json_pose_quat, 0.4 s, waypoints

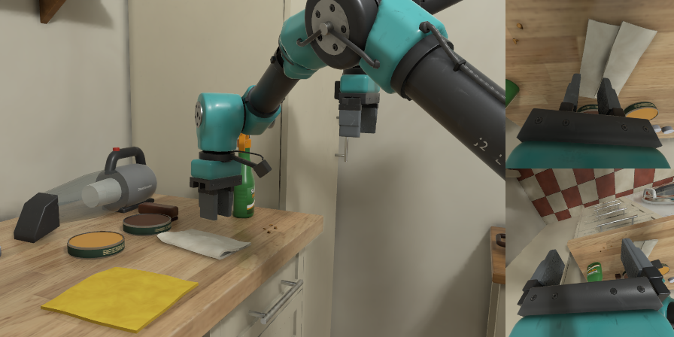R 472 -202 223, 0 0 -100, 0 100 0, 94. L 697 -34 60, 0 3 -100, 15 99 3, 30. Camera 181 723 301, 49 -86 -17, -87 -50 1
{"right": {"position": [0.472, -0.202, 0.223], "rotation": [0.000, 0.000, 1.000, 0.000], "gripper": 0.094}, "left": {"position": [0.697, -0.034, 0.060], "rotation": [0.001, 0.073, 0.997, 0.013], "gripper": 0.030}}

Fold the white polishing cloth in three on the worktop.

{"left": {"position": [0.698, -0.032, 0.019], "rotation": [0.002, 0.085, 0.996, 0.027], "gripper": 0.000}}
